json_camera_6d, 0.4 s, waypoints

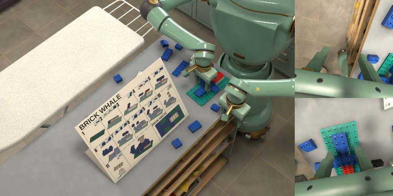R 233 -61 1545, 8 55 83, -65 -60 46, 48. L 333 81 1432, 9 54 83, -69 -57 45, 69. Base. Camera 2179, -8 -55 -83
{"right": {"position": [0.233, -0.061, 1.545], "rotation": [-0.752, 0.583, -0.307, -0.654, -0.602, 0.459], "gripper": 0.048}, "left": {"position": [0.333, 0.081, 1.432], "rotation": [-0.716, 0.619, -0.323, -0.692, -0.568, 0.446], "gripper": 0.069}, "base": [0.000, 0.000, 0.000]}

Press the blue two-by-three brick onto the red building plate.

{"right": {"position": [0.174, -0.149, 1.565], "rotation": [-0.639, 0.706, -0.305, -0.757, -0.510, 0.408], "gripper": 0.048}, "left": {"position": [0.214, 0.088, 1.446], "rotation": [-0.802, 0.535, -0.267, -0.591, -0.641, 0.490], "gripper": 0.048}, "base": [0.000, 0.000, 0.000]}
